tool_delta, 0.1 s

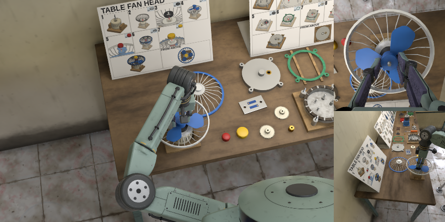R 25 1344 708, 0 100 0, -99 0 -11, 36. Base. Camera 1488, -1 88 48, 100 2 0

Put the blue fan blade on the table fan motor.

R499501501500500499491 B500500500
